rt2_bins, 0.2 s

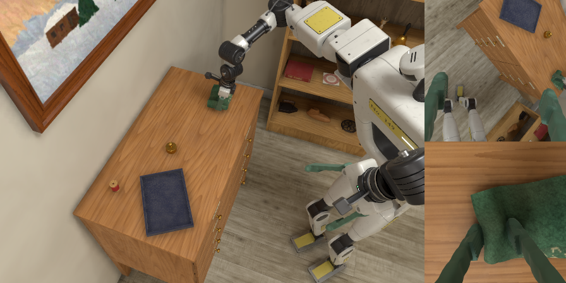R 401 -646 19, 12 -18 -98, -60 -80 7, 32. L 512 140 536, 18 -42 -89, -9 -91 41, 124. Camera 894 368 1242, -24 -54 -81, -91 41 0

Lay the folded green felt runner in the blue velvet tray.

0 126 125 128 126 131 128 201 128 128 128 128 128 128 0
